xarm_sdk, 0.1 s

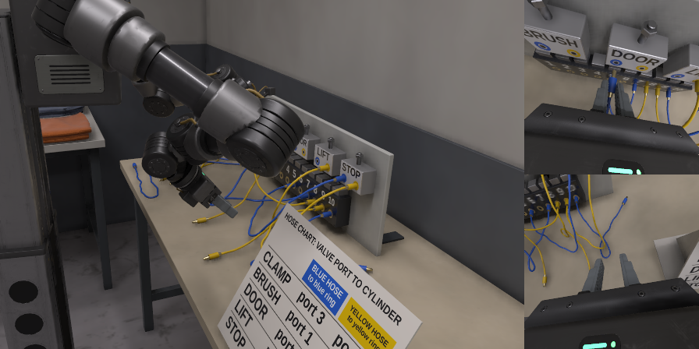R 348 -166 196, 69 13 -71, 18 -98 0, 30. L 581 240 214, 63 10 -77, 16 -99 0, 14. Base. Camera 155 -1164 687, 24 90 -37, 97 -25 3
right.set_servo_cartesian([348.2, -165.6, 195.9, -179.9, -44.8, 10.4])
right.set_gripper_position(229)
left.set_servo_cartesian([581.5, 239.9, 214.4, -179.9, -39.9, 9.0])
left.set_gripper_position(105)
base.move(0.0, 0.0, 0.0)

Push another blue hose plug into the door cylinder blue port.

right.set_servo_cartesian([348.0, -165.8, 195.8, -179.9, -44.8, 10.4])
left.set_servo_cartesian([588.7, 238.2, 202.3, -179.9, -39.9, 10.0])
left.set_gripper_position(0)
base.move(0.1, 0.0, 0.0)
